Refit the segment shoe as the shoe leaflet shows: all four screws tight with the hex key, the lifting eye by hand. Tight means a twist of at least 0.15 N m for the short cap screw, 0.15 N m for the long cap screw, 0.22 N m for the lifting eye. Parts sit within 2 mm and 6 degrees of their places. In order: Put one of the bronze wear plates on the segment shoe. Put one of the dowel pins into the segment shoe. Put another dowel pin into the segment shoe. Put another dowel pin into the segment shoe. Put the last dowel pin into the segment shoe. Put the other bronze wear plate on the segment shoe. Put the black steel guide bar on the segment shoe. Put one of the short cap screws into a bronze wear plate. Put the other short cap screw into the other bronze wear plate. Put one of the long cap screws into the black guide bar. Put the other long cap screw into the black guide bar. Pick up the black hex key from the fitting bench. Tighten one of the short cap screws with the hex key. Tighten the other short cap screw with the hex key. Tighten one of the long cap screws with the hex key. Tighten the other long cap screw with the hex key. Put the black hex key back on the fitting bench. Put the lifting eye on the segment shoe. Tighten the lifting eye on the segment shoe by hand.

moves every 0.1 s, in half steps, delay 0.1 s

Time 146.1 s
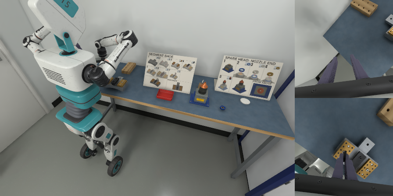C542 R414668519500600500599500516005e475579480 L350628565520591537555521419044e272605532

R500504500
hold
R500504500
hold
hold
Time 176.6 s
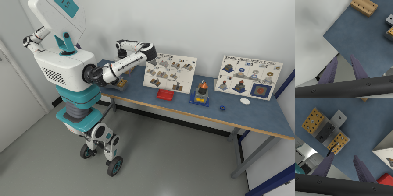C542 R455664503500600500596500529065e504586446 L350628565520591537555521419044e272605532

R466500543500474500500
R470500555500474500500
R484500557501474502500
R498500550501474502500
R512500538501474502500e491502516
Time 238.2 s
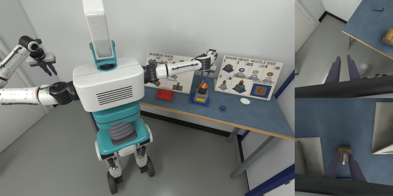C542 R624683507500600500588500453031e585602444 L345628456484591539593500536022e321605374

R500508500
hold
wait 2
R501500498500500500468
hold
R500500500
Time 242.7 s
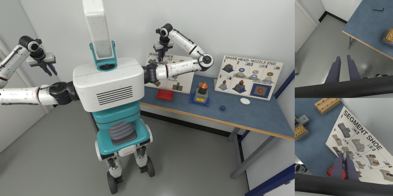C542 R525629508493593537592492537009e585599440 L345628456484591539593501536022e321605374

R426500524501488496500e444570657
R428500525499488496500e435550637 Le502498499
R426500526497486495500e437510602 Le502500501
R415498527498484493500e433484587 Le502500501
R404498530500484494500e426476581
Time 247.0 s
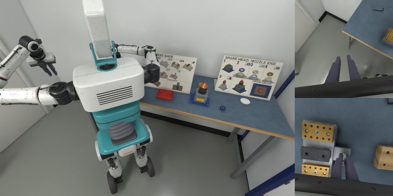C542 R437684534500600500534500594009e508615509 L345628456484591539593501536022e321605374

R500500500500604500500e500500500
R500500500500608500500
R500500500500608500500e500500500
R500500500500608500500
R500500500500608500500e500500500
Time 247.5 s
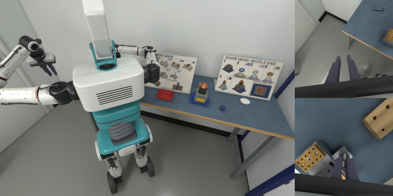C542 R437684534500600500596500529009e508615509 L345628456484591539593501536022e321604374

R500500500500608500500
R500500500500608500500
R500500500500608500500e498498501
R500500500500608500500
R500500500500608500500
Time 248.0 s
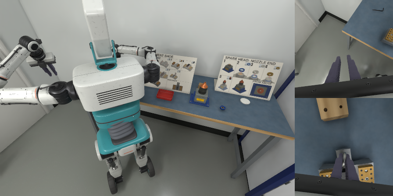C542 R437684534500600500575500433009e508616509 L345628456484591539593501536022e321605374

R500500500500608500500
R500500500500600500500e500498500
R500500500500562500500
R500500500500522500500
hold
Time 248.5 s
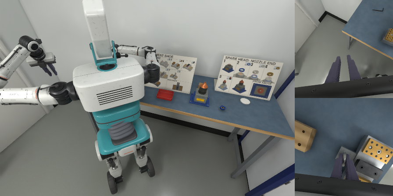C542 R437684534500600500497500400009e508616509 L345628456484591539593500536022e321605374

hold
R500500500500500500538
hold
hold
hold
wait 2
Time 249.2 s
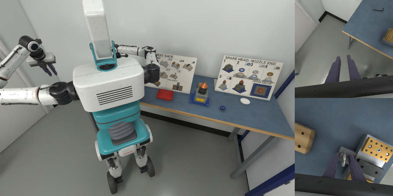C542 R437684534500600500495500400043e508616509 L345628456484591539593501536022e321605374

R500496500
R500478500
R498460501500498500500
R485470510500488500500
R474490519500476500500
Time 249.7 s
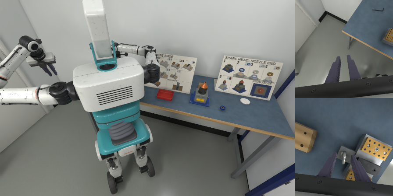C542 R437680535500600500495500400047e508614509 L345628456484591539593501536022e321605374

R469500520500470500500
R470500518500468500500
R475500520502468501500
R483500522502468501500
R493500525502468501500
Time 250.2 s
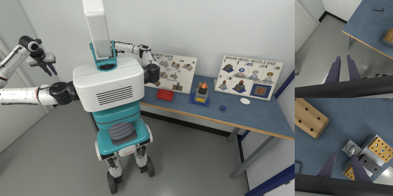C542 R430679539500600499522499403048e498613508 L345628455484591539593501536022e321605374

R505500526502470501500
R521500527502470501500
R539502524500470500500
R540502514501470498500e534492504
R528500496500468500500
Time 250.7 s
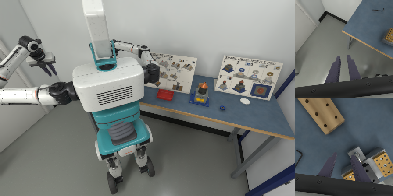C542 R432678546500600500550500413047e497613508 L345628455484591539593500536022e321605374

R520500483500468500500
R515500477501468498500
R511500470499468498500
R501500463498468499500
R484500454498470499500
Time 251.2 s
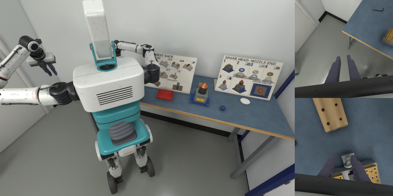C542 R437678542500600501574501432047e505613509 L345628456484591539593500536022e321605374

R468500447498470499500
R461500455498468499500
R466500475498468499500
R469502491498470499500
R469502499499470502500
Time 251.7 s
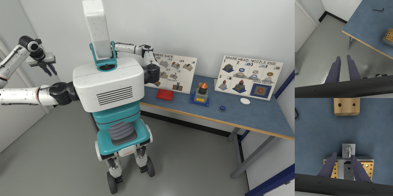C542 R431678532501600500590500457048e502613508 L345628455484591539593501536022e321605374

R471500508501470502500
R478500519501468502500
R493500531500468500500e482490497
R506500543500470500500
R512500539502470501500
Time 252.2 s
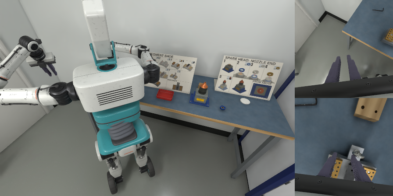C542 R425679534500600499599500486048e495613507 L345628455484591539593501536022e321605374

R519500522502468501500
R525500507502468501500
R529500500500470500500
R532500491501470498500
R531502478501470498500
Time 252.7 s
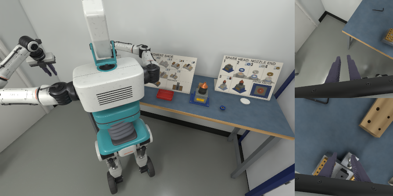C542 R428678539499600500599501513047e498613508 L345628455484591539593500536022e321605374

R528502460501468498500
R526502447499468498500
R514500446498470499500
R500498458500470500500e510492501
R489500468498468499500
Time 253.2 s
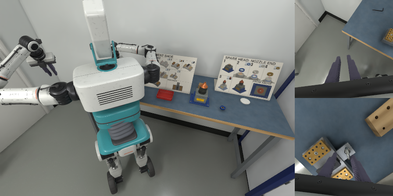C542 R436678529500600501590500544048e508613509 L345628456484591539593500536022e321605374

R483500474498468499500
R476500483498470499500
R473500494498470501500
R468500511498468501500
R467500528500468500500
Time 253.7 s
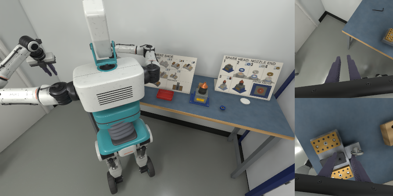C542 R432679524500600500573500568047e505613509 L345628455484591539593501536022e321605374

R474500532501468502500
R494500527502470501500
R510500524502470501500
R519500522500468500500
R525500520500468500500
